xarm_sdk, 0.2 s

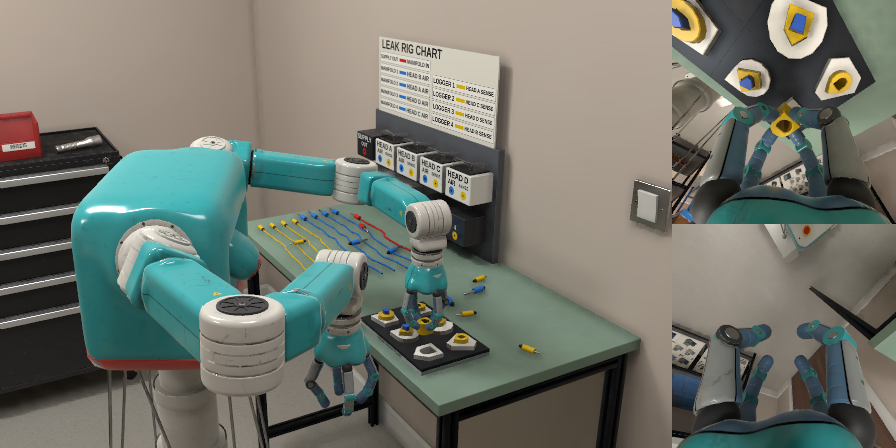R 311 -290 100, 0 0 -100, 98 18 0, 41, tips 0 -28 123, 28 0 123, 0 27 123, -27 0 123. L 480 1 74, -1 0 -100, 89 45 0, 23, tips 0 18 122, 17 0 122, 0 -19 122, -16 0 122. Base. Camera 291 -1264 752, 1 94 -35, 100 -2 -2
right.set_servo_cartesian([310.9, -290.4, 99.6, -179.9, 0.2, 100.3])
right.set_gripper_position(277)
right.move_thumb(0.0, -27.5, 122.8)
right.move_index(27.8, 0.0, 123.5)
right.move_middle(0.0, 27.0, 122.7)
right.move_ring(-27.3, 0.0, 123.2)
left.set_servo_cartesian([479.7, 1.3, 74.4, -179.7, -0.3, 117.1])
left.set_gripper_position(154)
left.move_thumb(0.0, 17.5, 122.4)
left.move_index(17.0, 0.0, 121.8)
left.move_middle(0.0, -18.7, 122.1)
left.move_ring(-16.3, 0.0, 121.9)
base.move(0.0, 0.0, 0.0)

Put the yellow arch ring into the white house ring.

right.set_servo_cartesian([310.8, -289.9, 99.8, -180.0, 0.2, 100.3])
right.set_gripper_position(276)
right.move_thumb(0.0, -27.6, 122.8)
right.move_index(27.7, 0.0, 123.5)
right.move_middle(0.0, 27.2, 122.7)
right.move_ring(-27.2, 0.0, 123.3)
left.set_servo_cartesian([480.5, -21.9, 68.1, -180.1, 0.2, 115.6])
left.set_gripper_position(51)
left.move_thumb(0.0, 7.0, 116.9)
left.move_index(6.0, 1.0, 116.8)
left.move_middle(0.0, -4.6, 116.0)
left.move_ring(-5.3, 1.0, 116.9)
